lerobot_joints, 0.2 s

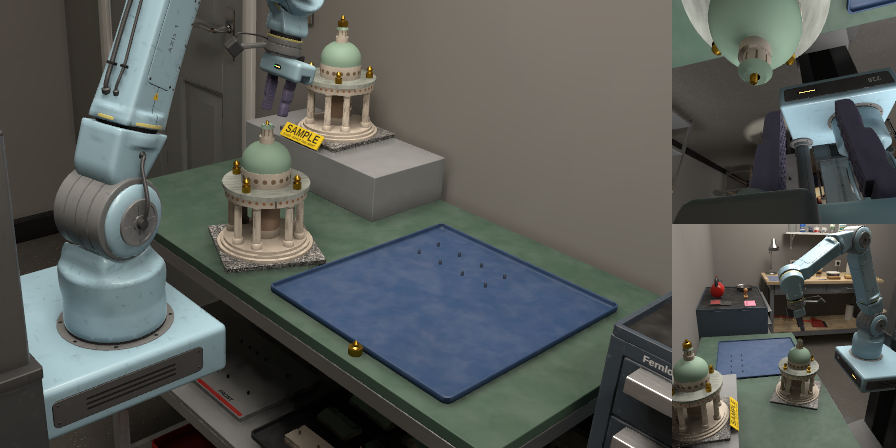R joints -15 20 6 101 -22 88 -7, 454 155 294, -26 0 -97, 0 -100 0, 34. Torso joints 529. Camera -429 -1001 729, 61 67 -42, 75 -66 5
{"j1.pos": -14.7, "j2.pos": 19.6, "j3.pos": 5.8, "j4.pos": 101.0, "j5.pos": -22.1, "j6.pos": 87.6, "j7.pos": -6.6, "grip.pos": 48, "t1.pos": 529.4}

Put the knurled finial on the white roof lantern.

{"j1.pos": -10.0, "j2.pos": 18.5, "j3.pos": 4.0, "j4.pos": 109.3, "j5.pos": -19.8, "j6.pos": 80.0, "j7.pos": -10.1, "grip.pos": 48, "t1.pos": 529.3}
